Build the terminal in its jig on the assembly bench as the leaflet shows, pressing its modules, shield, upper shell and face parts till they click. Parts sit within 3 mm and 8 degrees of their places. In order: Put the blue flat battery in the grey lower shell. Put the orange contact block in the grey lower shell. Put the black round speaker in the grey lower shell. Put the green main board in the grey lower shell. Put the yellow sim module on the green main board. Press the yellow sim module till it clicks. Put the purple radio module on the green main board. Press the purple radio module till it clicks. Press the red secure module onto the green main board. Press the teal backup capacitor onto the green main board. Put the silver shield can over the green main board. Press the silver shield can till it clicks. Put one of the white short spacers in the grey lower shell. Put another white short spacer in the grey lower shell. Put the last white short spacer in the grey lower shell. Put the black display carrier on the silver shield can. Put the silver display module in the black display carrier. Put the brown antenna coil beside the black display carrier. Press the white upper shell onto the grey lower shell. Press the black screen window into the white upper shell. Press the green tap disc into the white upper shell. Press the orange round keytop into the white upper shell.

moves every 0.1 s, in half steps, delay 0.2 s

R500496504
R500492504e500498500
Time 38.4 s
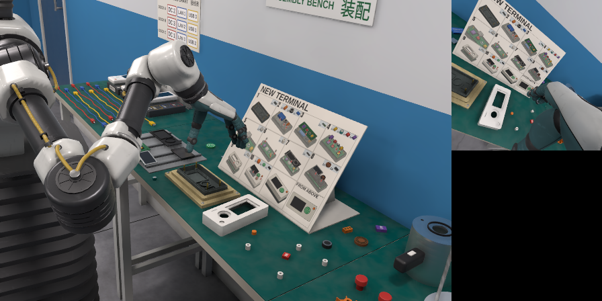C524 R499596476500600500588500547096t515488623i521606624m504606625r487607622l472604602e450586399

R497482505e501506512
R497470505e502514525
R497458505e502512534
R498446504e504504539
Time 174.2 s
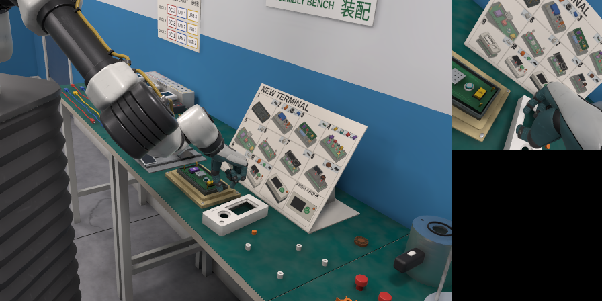C524 R509636501500600500583500556012t515528624i515566626m507544574r490540566l479539560e470560413

B469484501
B475487500
B481490500
R498498504 B488494500
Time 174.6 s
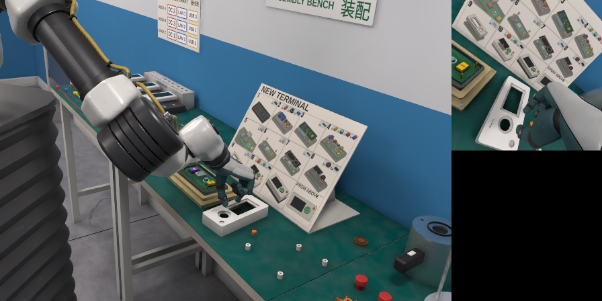C524 R512636484500600500583500556012t515528624i515566626m507544574r490540566l479539560e473560396

hold
hold
hold
hold
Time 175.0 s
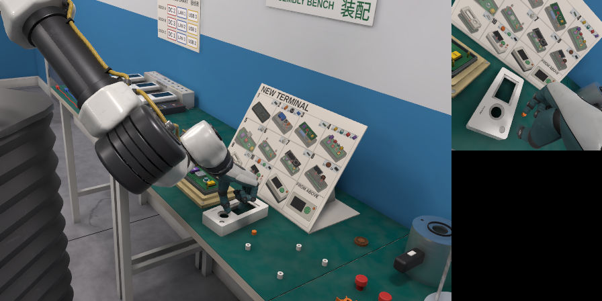C524 R513636477500600501583500556012t515528624i515566626m507544574r490540566l479539560e474561390

hold
hold
hold
hold
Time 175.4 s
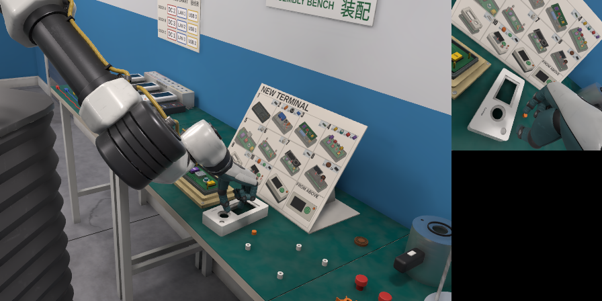C524 R513636478500600500583500556012t515528624i515566626m507544574r490540566l479539560e475560390

hold
R520500496
R543504487
R571510475
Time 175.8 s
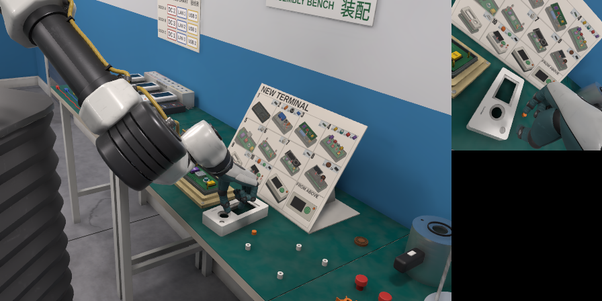C524 R513636478500600500583500556012t515528624i515566626m507544574r490540566l479539560e475560390

R589514468
R603514462
R607512463500500500500
R604512464
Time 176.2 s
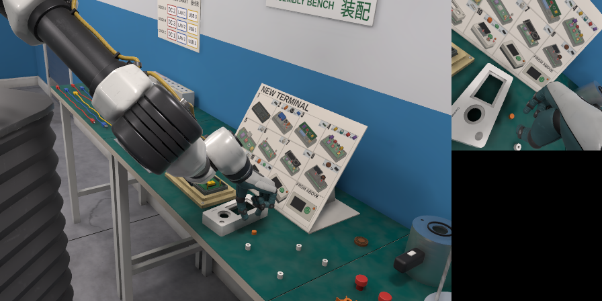C524 R526639473500600500583500556012t515528624i515566626m507544574r490540566l479539560e481553392

R595514466
R564522476
R532528488
R508520497
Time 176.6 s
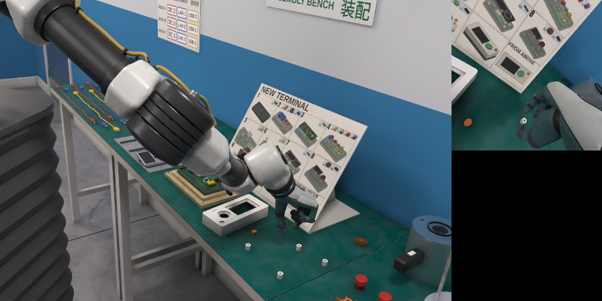C524 R548642466499600500583500556012t515528624i515566626m507544574r490540566l479539560e484554397

R500506500
hold
hold
hold
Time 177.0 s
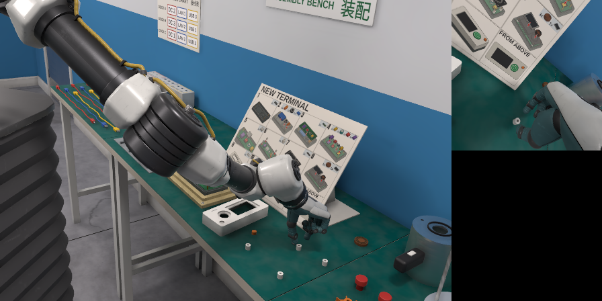C524 R553647464500600500583500556012t515528624i515566626m507544574r490540566l479539560e481560400

hold
hold
R496494500
hold
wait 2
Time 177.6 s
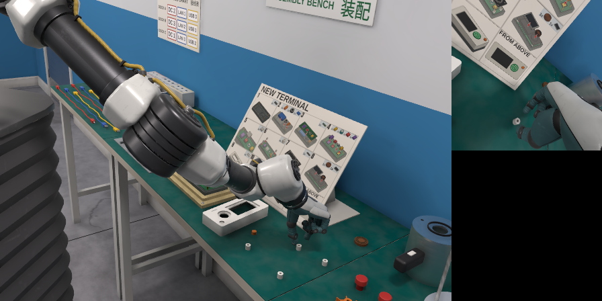C524 R553647464500600500583500556012t515528624i515566626m507544574r490540566l479539560e481560400

R497506503
R495516502
R495522502
R497518501
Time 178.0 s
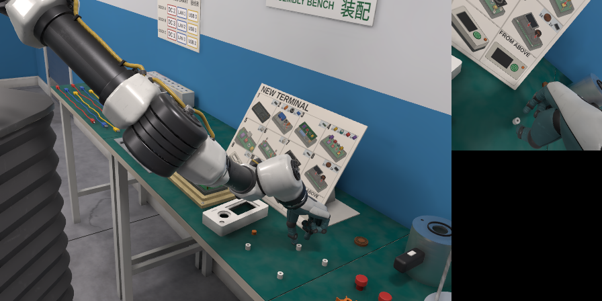C524 R553647464500600500583500556012t515528624i515566626m507544574r490540566l479539560e481560401

R497512501
Rt500505500i500495500
R497498501
R497498501i500494500
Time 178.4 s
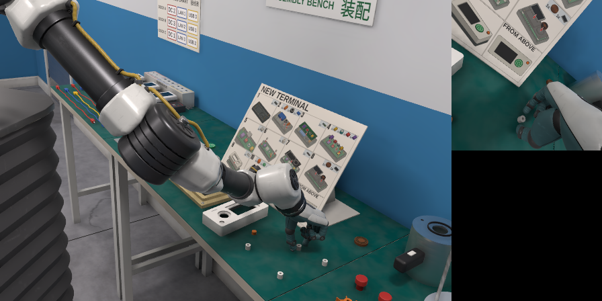C524 R553652464500600500583500556012t515528624i515566626m507544574r490540566l479539560e479565403

Rt500504500i501494500
Rt500504500i501494500
Rt500504500i501493499
Rt500500499i500496499
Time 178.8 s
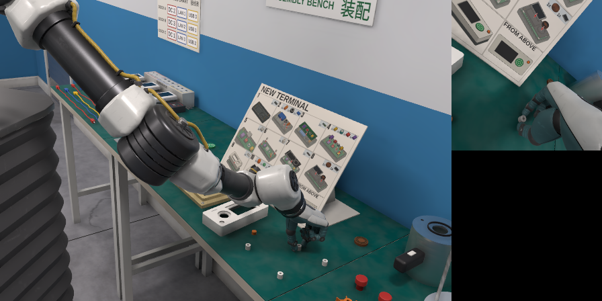C524 R553652464500600500583500556004t515533624i515560626m507544574r490540566l479539560e478565403

Rt501504499i501493498m500500499r500500499l500500499
Rt501505498i501494498m500500497r500500497l500500497
Rt501506499l501500497
R496492500m500500497r500500497
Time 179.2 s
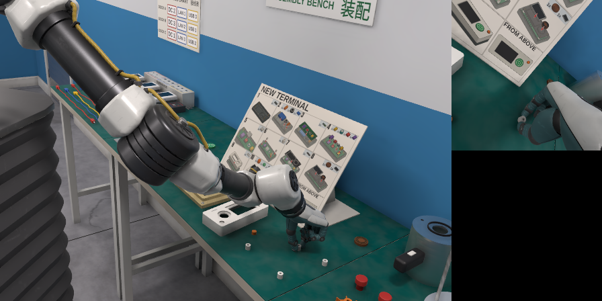C524 R553652464500600500583500556002t515534624i516557626m507544574r490540566l479539560e478565403

R495482502m500500497r500500497l501501498
R496462505m500500497
R489446515498502499500
R463452547500510500500m500500498r500501499l500500499
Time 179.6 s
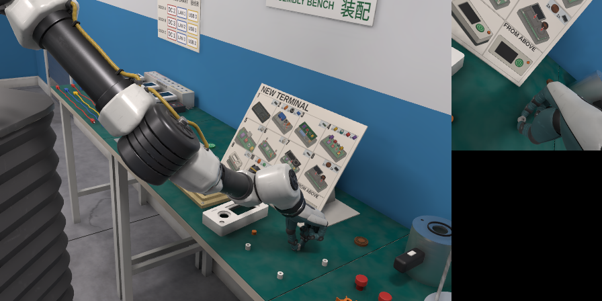C524 R552651464500600500583500556001t515534624i516556626m507544570r490540562l479539556e479564402

R436466581500518500500
R421478600500522500500
R419482606500522500500
R418486607500522500500
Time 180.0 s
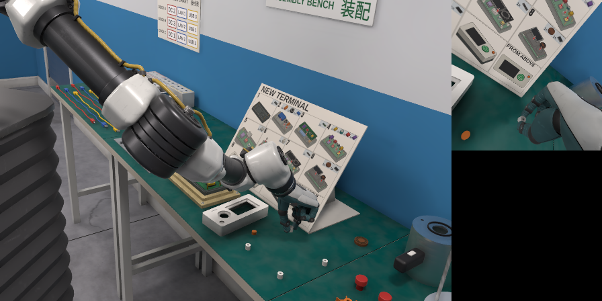C524 R546643472500600500587500550001t515534624i516556626m507544568r490541560l479540555e480561400

R420488608499524502500
R420488608499524502500
R419488606498524499500
R419488606498522499500
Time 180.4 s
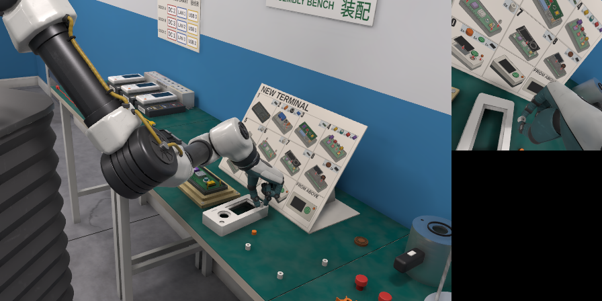C524 R529640494500600500594500535001t515534624i516556626m507544567r490541560l479540555e467579414

R419488606500522500500
R419486606500524500500
R419488604500524500500
R419486606500524500500
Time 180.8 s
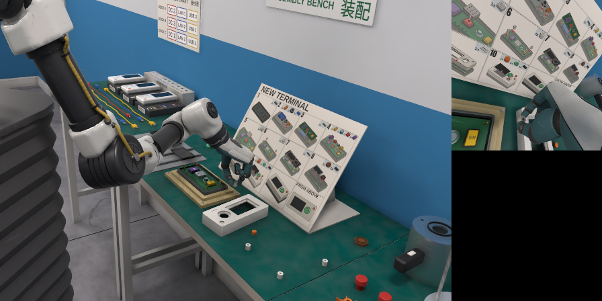C524 R513638516500600500598500519001t515534624i516556626m507544567r490541560l479540555e450591440

R420488602500524500500
R421488600500522500500
R427490592500520500500
R447506564500514500500
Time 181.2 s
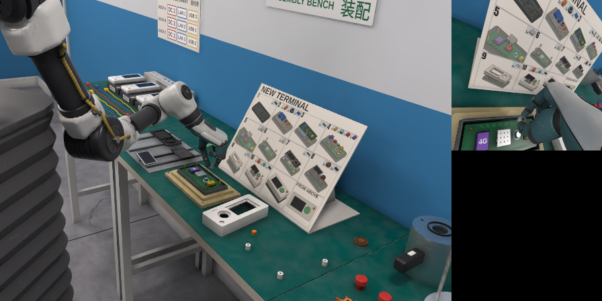C524 R496636537500600500600500502001t515534624i516556626m507544567r490541560l479540555e435588465

R472522533500508500500
R490520508
R497504501
hold
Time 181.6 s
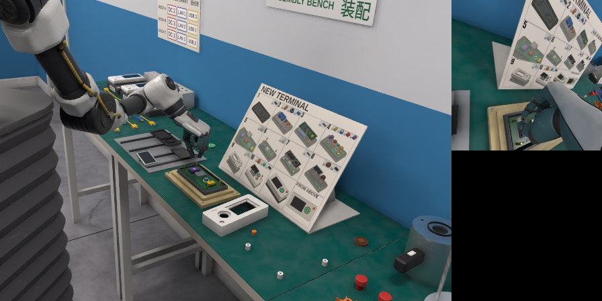C524 R485638551500600499600500491001t515534624i516556626m507544567r490541560l479540555e429580480

hold
hold
R501500498501500498500
R506502496
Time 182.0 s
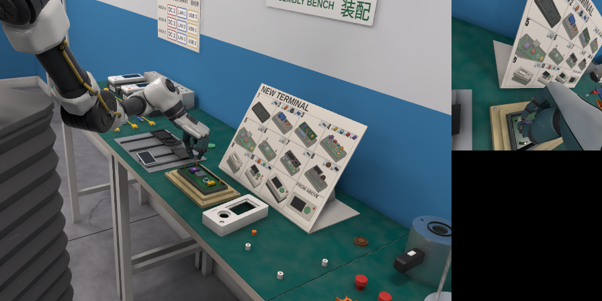C524 R485639552500600500600500491001t515534624i516556626m507544567r490541560l479540555e429580480

R504502495
hold
hold
R498496499
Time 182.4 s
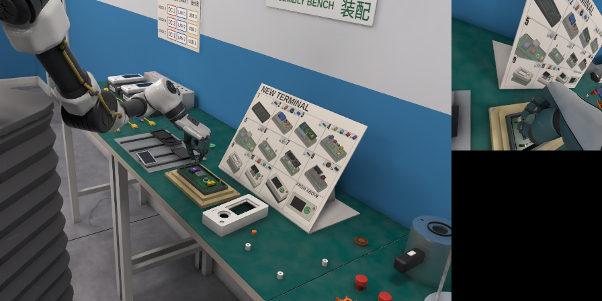C524 R486639551500600500600500491001t515534624i516556626m507544567r490541560l479540555e429580480

hold
hold
hold
R499496497
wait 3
R499498497
R499504497
R499508497
R498508499
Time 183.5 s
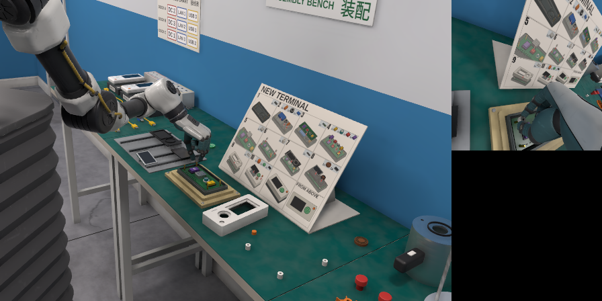C524 R486640551500600500600500491001t515534624i516556626m507544567r490541560l479540555e429580480

R498508499
R498508499
R499508497
R499506497499500502500
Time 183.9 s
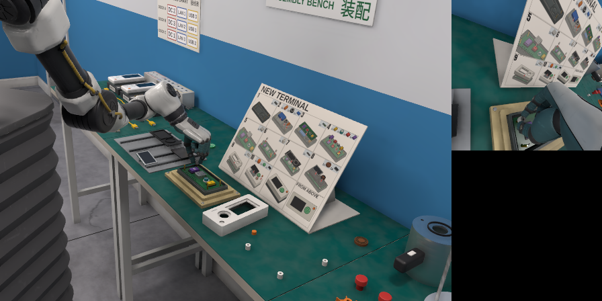C524 R486642551500600500600500491001t515534625i516556626m507544567r490541560l479540555e430580480

hold
R498498499
hold
hold
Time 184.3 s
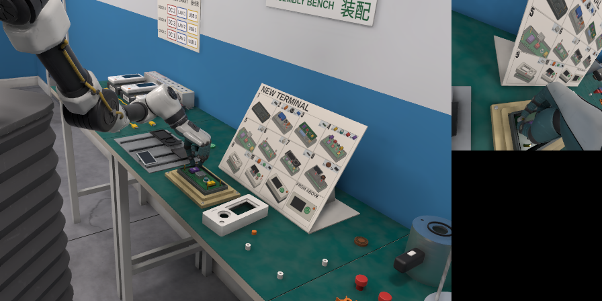C524 R486644551499600500600501491001t516534625i516556626m507544567r490541560l479540555e430580481

Rt500504499i501497499
R498494499t500501500i500499500
Rt500499500i500501500
R498488499t500497500i499503500
R499468497t500495500i499507500
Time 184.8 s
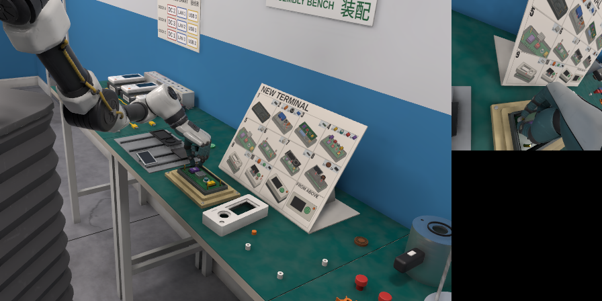C524 R486644551499600499600501491002t515533625i516557626m507544567r490541560l479540555e430580481

R501448487t500495500i499507500m500499503r500500502l500500502
R517452453501504498500t500499500m500498504r500499503l500499503
R536472413498508499500r500498503
R550492386498512499500m500500502r500499503l501499502
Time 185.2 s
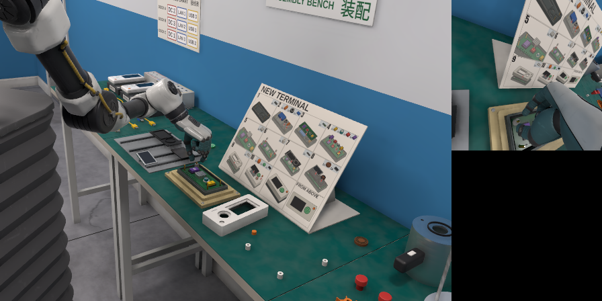C524 R487638551499600500600501491009t515529625i515562626m507544568r490541561l479540555e430581479

R553500379500512500500m499500502l500500502
R552506377500510500500
R552506377500510500500t500499500m500501502r500501501l500500501
R552506377500512500500
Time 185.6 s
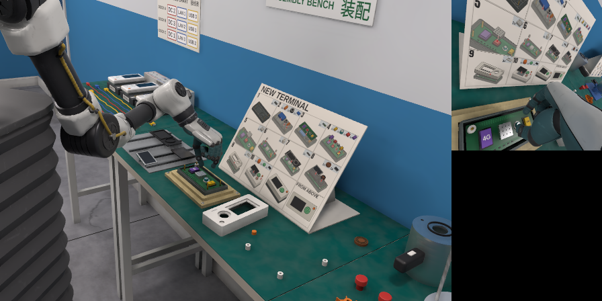C524 R496636530500600500599500484009t515529625i515564626m507543572r490540565l479539558e435589462

R553506379498512499500r500500501
R553506379498512499500
R553506379500512500500i500501500
R552506377500510500500
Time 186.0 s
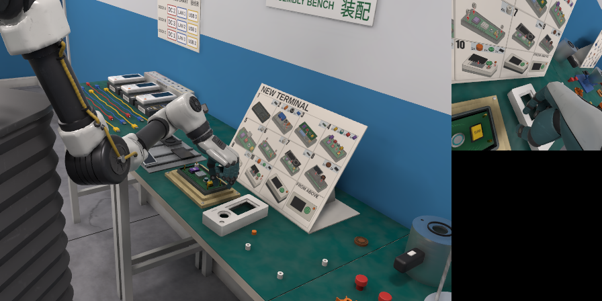C524 R507638505500600500597500476010t515529625i515565626m507543574r490540566l478539559e445592439

R553504379500510500500
R552504381498512499500
R552506381498512499500
R552506381500510500500
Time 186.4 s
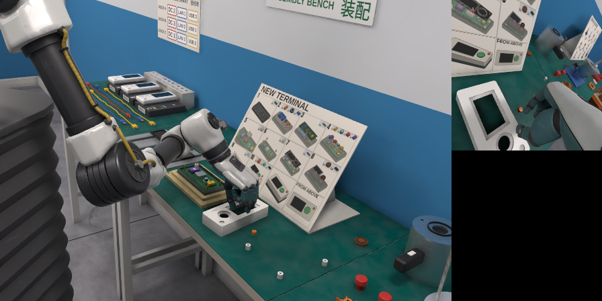C524 R519640480500600500595500469011t515529625i515565626m507544574r490540566l478539559e459584414

R554506377500510500500
R552504381500512500500
R547506392500512500500t500499500
R536516422
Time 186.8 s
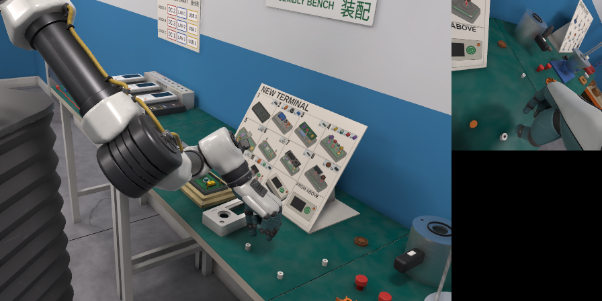C524 R530642454500600500592500462011t515529625i515565626m507544574r490540566l478539559e475564395

R521524455498504499500
R507518481
hold
hold
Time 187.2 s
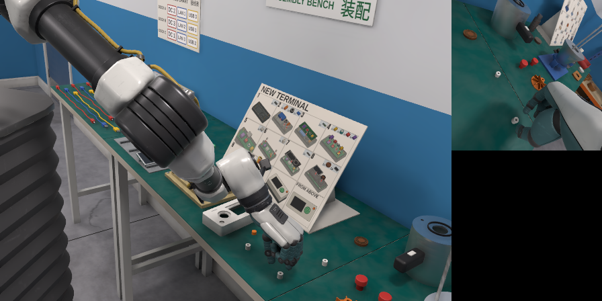C524 R538645437500600500590500456012t515528625i515565626m507544574r490540566l478539559e481551390

hold
hold
hold
R498498504
hold
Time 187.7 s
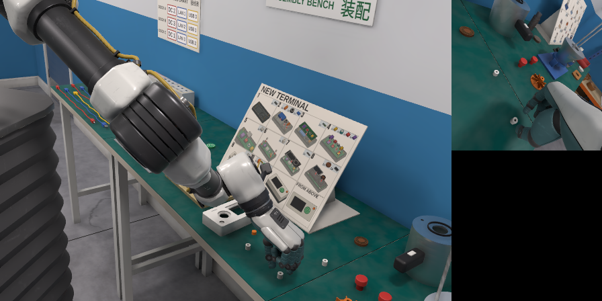C524 R538646437500600500590500456012t515528625i515565626m507544574r490540566l478539559e480553390

hold
hold
R499506506
R501516512501500503500
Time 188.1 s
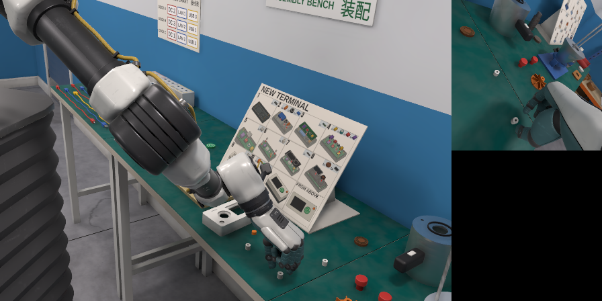C524 R538647437500600500590500456012t515528625i515565626m507544574r490540566l478539559e479553390

R499520511
R499518506
R498512504
Rt500507500i501494500
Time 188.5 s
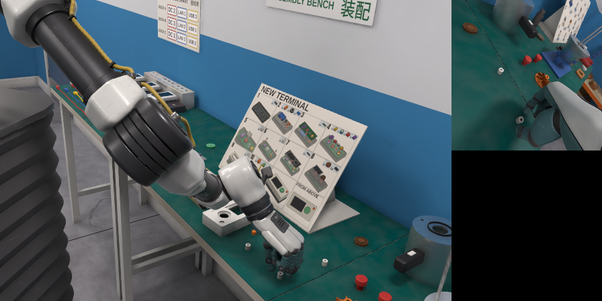C524 R539650438499600500590501456012t515528625i515565626m507544574r490540566l478539559e477559391

R497500501
Rt500507500i501493500
Rt500506500i500493500
Rt500506500i500493500
